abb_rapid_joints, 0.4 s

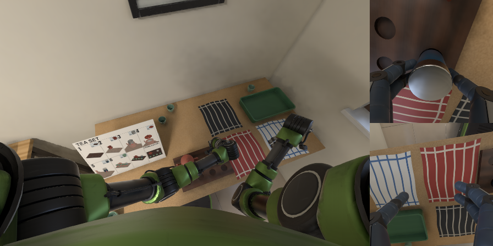R joints 35 -1 120 -23 -86 -148, 392 -492 1002, 0 0 -100, -31 95 0, 77, tips 0 -48 145, 12 47 147, -12 47 147. L joints -61 18 67 -40 -86 -88, 382 -174 834, 0 0 -100, 88 47 0, 46, tips 0 32 145, 12 -32 146, -12 -31 146. Torso joints 727. Base. Camera 98 -1 1715, 48 1 -88, 2 -100 0
T_ROB_R: MoveAbsJ [35.1,-0.5,119.6,-22.8,-85.5,-148.0], vmax, fine, tool0;
T_ROB_R: g_MoveTo 77.1;
T_ROB_R: Set_thumb [0.0,-47.6,145.2];
T_ROB_R: Set_index [11.5,46.7,146.6];
T_ROB_R: Set_middle [-11.5,46.6,146.7];
T_ROB_L: MoveAbsJ [-60.8,18.1,67.1,-40.0,-85.8,-87.6], vmax, fine, tool0;
T_ROB_L: g_MoveTo 46.5;
T_ROB_L: Set_thumb [0.0,32.2,144.8];
T_ROB_L: Set_index [11.5,-31.5,146.3];
T_ROB_L: Set_middle [-11.5,-31.2,146.1];
Set_torso [727.1];
Set_base [0.0,0.0,0.0];

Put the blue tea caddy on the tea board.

T_ROB_R: g_MoveTo 77.5;
T_ROB_R: Set_thumb [0.0,-47.9,145.2];
T_ROB_R: Set_index [11.5,46.6,146.6];
T_ROB_R: Set_middle [-11.5,47.0,146.7];
T_ROB_L: MoveAbsJ [-60.8,18.6,64.2,-40.1,-84.0,-86.1], vmax, fine, tool0;
T_ROB_L: g_MoveTo 31.5;
T_ROB_L: Set_thumb [0.0,19.7,142.1];
T_ROB_L: Set_index [11.5,-20.8,144.3];
T_ROB_L: Set_middle [-11.5,-21.3,144.2];
